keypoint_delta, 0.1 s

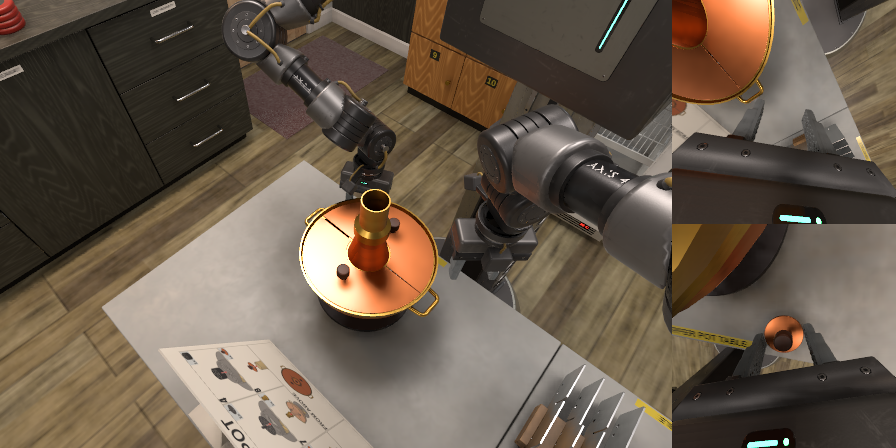R 67 778 600, -6 99 -16, -95 0 32, 54. L 233 598 336, 0 100 0, 100 0 0, 54. Base. Camera 809, 1 81 59, 100 -1 0

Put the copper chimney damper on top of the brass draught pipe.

R500500500464500512536500488 L500500500 B500500500
